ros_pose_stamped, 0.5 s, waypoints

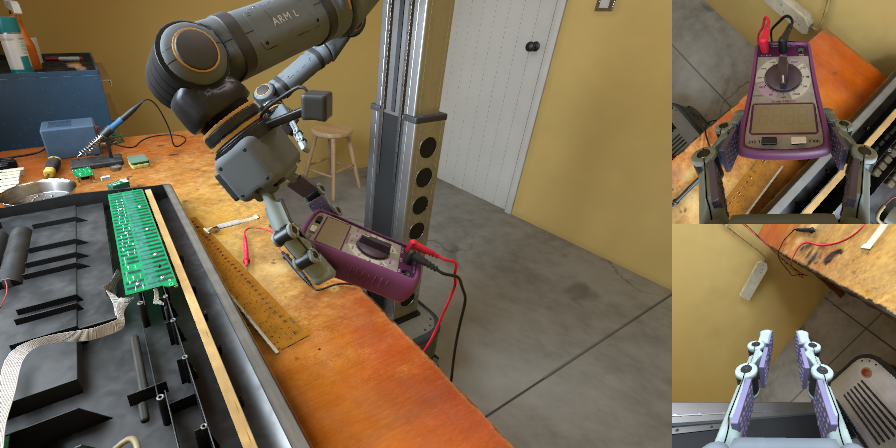R 219 -13 863, 4 92 -40, 55 -35 -76, 24. L 448 542 948, -45 44 -78, 69 72 0, 75. Camera 634 858 1178, -46 -75 -48, -86 51 2
right_pose: {position: {x: 0.2193, y: -0.0127, z: 0.8633}, orientation: {x: -0.802, y: -0.232, z: -0.174, w: 0.522}}
right_gripper: {position: 0.0245}
left_pose: {position: {x: 0.4481, y: 0.5424, z: 0.9478}, orientation: {x: -0.351, y: -0.875, z: -0.127, w: 0.308}}
left_gripper: {position: 0.0753}

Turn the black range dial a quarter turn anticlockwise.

right_pose: {position: {x: 0.2193, y: -0.0124, z: 0.8756}, orientation: {x: -0.801, y: -0.230, z: -0.173, w: 0.525}}
left_pose: {position: {x: 0.4485, y: 0.5416, z: 0.9611}, orientation: {x: -0.352, y: -0.874, z: -0.124, w: 0.312}}
left_gripper: {position: 0.0658}
